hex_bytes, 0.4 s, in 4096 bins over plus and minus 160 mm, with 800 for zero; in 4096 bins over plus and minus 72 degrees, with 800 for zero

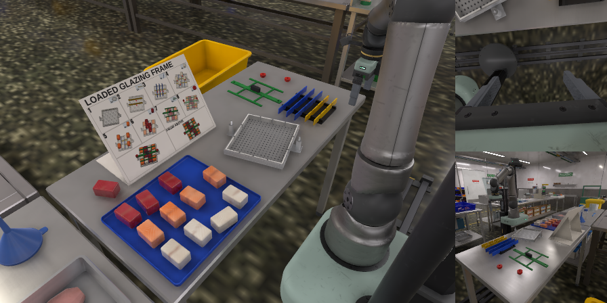R 408 510 869, 0 100 0, 63 0 78, 110. Base. Camera 749, -1 65 76, 100 1 0

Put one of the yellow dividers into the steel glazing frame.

83582980C800800800174800800800
